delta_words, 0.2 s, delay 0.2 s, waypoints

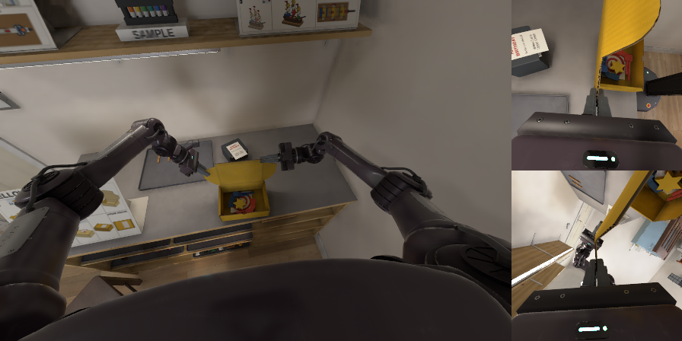R 29 545 440, -99 9 -8, 12 57 -82, 3. L -217 625 429, 53 85 0, 14 -8 -99, 3. Base. Head -9 54. Camera 1605, 0 82 58, 100 0 0

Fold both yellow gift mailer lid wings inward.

R right 1 down 6 near 7 tipaway 13 tipleft 2 open 1 L right 0 ccw 1 open 1 B500500500 E499499
